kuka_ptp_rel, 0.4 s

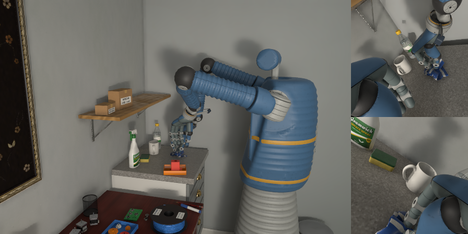R joints 117 -5 -15 109 -28 32 31, 680 -351 905, 0 0 -100, 100 0 0, 0, tips 27 65 196, 37 88 200, 8 84 198, -22 82 194. L joints 111 18 61 116 -122 -44 76, 569 -79 1066, 0 0 -100, -77 64 0, 41, tips 27 -41 198, 37 -108 199, 7 -108 199, -22 -109 194. Torso joints 405. Camera 128 1709 1637, 26 -94 -21, -96 -27 0

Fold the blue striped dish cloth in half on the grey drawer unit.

R: PTP_REL {A1 1.64, A2 0.10, A3 0.30, A4 0.54, A5 -0.71, A6 -1.04, A7 0.32}
L: GRIP(40.5)
